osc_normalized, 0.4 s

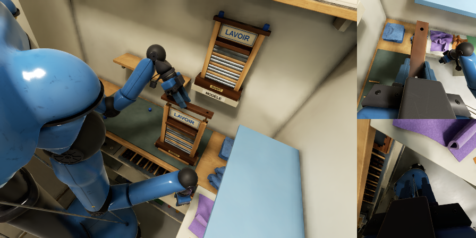R 321 -386 901, 0 0 -100, -58 -82 0, 26. L 509 -177 1251, 20 -67 -72, -96 -29 0, 33. Base. Camera 39 -481 1696, 59 40 -70, 67 -73 15

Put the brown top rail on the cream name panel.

[0.000, 0.000, 0.000, 0.000, 0.000, 0.000, 0.44, 0.055, 0.007, -0.031, -0.014, -0.002, -0.017, 0.98, 0.000, 0.000, 0.000]
